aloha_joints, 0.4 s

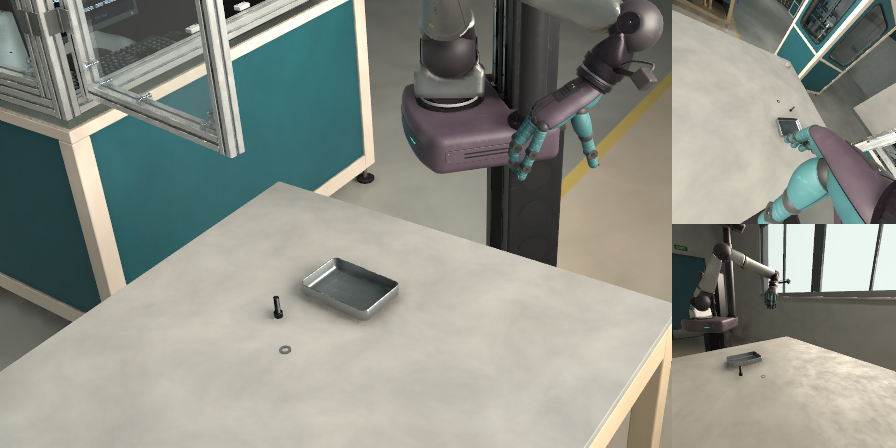R joints -73 39 57 83 120 -101 -47, 10 480 249, 0 0 -100, 100 0 0, 96, tips 15 -12 123, 21 106 124, 4 106 125, -13 107 122, -28 104 102. Torso joints 655. Camera 477 1683 954, -8 -85 -53, -99 14 -8
[-1.274, 0.679, 0.994, 1.447, 2.093, -1.768, -0.825, 1.00, 0.015, -0.012, 0.123, 0.021, 0.106, 0.124, 0.004, 0.106, 0.125, -0.013, 0.107, 0.122, -0.028, 0.104, 0.102, 0.655]

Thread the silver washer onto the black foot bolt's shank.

[-1.274, 0.680, 0.994, 1.446, 2.093, -1.768, -0.826, 0.89, 0.015, -0.012, 0.123, 0.017, 0.106, 0.124, 0.004, 0.062, 0.110, -0.013, 0.065, 0.116, -0.026, 0.080, 0.109, 0.655]
